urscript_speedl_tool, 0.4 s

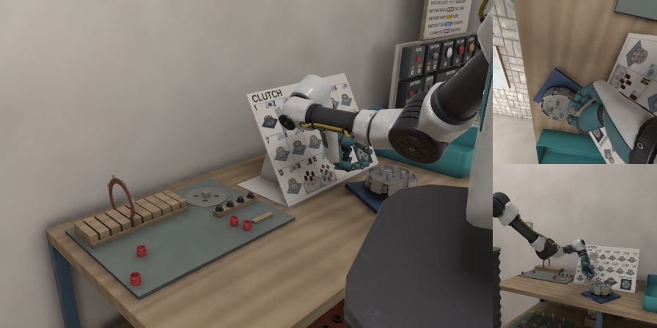R 293 392 1022, 91 33 25, -33 94 -5, 13, tips 15 33 124, 23 61 125, 6 61 125, -10 40 66, -21 39 60. Base. Camera 512, 0 37 93, 100 1 0

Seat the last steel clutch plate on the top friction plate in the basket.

speedl(in_tool([-0.007, -0.051, 0.017, -0.06, 0.52, 1.05]), a=5)
rq_move(18)
set_thumb([0.000, -0.072, 0.001])
set_index([0.000, 0.072, 0.000])
set_middle([0.000, 0.070, 0.001])
set_ring([0.000, 0.000, 0.000])
set_little([0.000, 0.000, 0.000])
set_base([0.000, 0.000, 0.000])
